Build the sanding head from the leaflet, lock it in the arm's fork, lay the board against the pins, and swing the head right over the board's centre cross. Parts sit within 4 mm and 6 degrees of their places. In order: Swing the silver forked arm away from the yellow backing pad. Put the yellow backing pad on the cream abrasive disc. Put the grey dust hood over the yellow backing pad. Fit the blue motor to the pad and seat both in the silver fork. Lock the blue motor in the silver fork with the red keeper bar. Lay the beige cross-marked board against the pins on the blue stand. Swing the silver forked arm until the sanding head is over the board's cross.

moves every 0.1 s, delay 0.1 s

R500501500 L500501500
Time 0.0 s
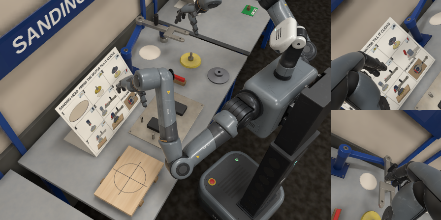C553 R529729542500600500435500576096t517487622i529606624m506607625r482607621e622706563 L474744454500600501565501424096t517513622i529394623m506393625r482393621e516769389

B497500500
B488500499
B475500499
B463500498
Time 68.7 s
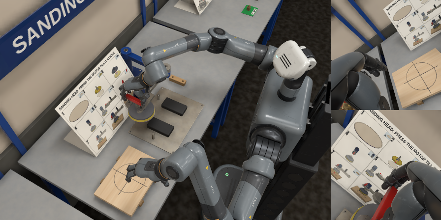C553 R470763463500600500409500542069t517503624i527583625m506594624r484584621e558726513 L490744366500600500592501462096t517513622i529394623m506393625r482393621e557769326

R501509503
R500507501
R500507500
R500507500
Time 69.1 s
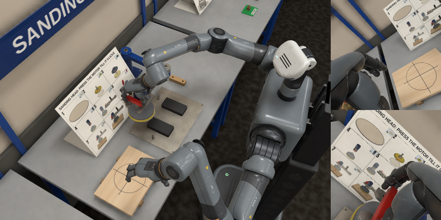C553 R471766463500600500409500541069t517502624i527583625m506594624r484584621e558728515 L490744366500600500592501462096t517513622i529394623m506393625r482393621e557769326

R500507500e499506500
hold
hold
hold
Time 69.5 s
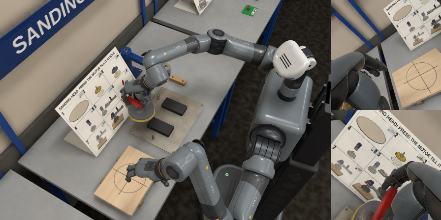C553 R471767463500600500409500541070t517502624i527583625m506594624r484584621e558729515 L490744366500600500592501462096t517513622i529394623m506393625r482393621e557769326

R501506500 L490512496504500498500t500498501i500502501m500503500r500503500e507496495
R500510500 L478521493509500495500t500497501m500501500r500505500e514492490
R500510500 L470529490512500493500t500487503i500507502m500504500e510493493
R500507500t499507500m500494500r500499500 L465534489514501492500t500497501i500503501m500503500
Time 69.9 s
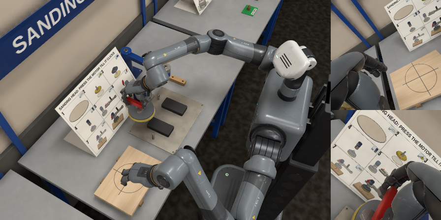C553 R471769463500600500409500541069t517502624i527583625m506594624r484584621e558730515 L484749364505599509592499461096t517510623i529396624m506395625r482397621e560767324

R500505501t500502500m500498500r500499500 L464538489515501492500m500503500
Rt500499500i500501500m500501500r500501500 L466541490515500493500
Rt500499500i500502500m500501500r500502500 L467544491515500493500
R500501500t500498500i500503500m500502500r500503500 L469544491514500493500
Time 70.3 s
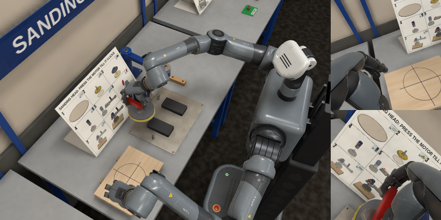C553 R471770463500600500409500541072t517501624i527583625m506595624r484584621e558730515 L469764360518594530591496460093t517508623i529398625m506398625r482398621e557768326

R500489500t500498500i500503500m500502500r500503500 L470545492514500493500
R500475500t500494500i501507500m500505500r499508500 L472546492514500493500
R501466500t500492499i501513500m500508500r499515500 L472546492513500493500
R504464496499500500500t500494500m500505500 L473546493513500493500
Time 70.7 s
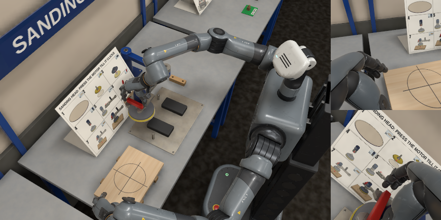C553 R471762463500600500409500541081t517496624i527589625m506599624r483591621e558728515 L456782357529582549590494458093t517508623i529398625m506398625r482398621e549771332

R514475485495501501500i501508500m500501500r499508500 L477540494511500494500
R525488474492501503500i500504499m500499500 L482532497509500496500
R533499468490502505500 L490519499505500498500
R535506466488503505500e502511510
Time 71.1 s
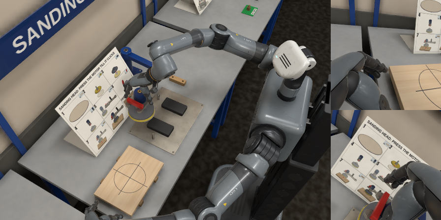C553 R478752455496600492409500542092t517492623i528600626m506602624r482602621e559722515 L447796355536570562590493456093t517508623i529398625m506398625r482398621e536769342

R532516467486503505500
R526527470485503506500
R516537476484504506500
R509544483484504506500
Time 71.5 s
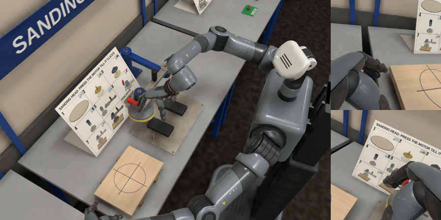C553 R490759440485595472412500547091t517492623i528597626m506602624r482602621e560729520 L447796355535570561590493457093t517508623i529398625m506398625r482398621e534768343

R504549487484504506500
R502552489484505506500e506539510
R501552490484505506500e507540506
R500552490485504506500e509541505
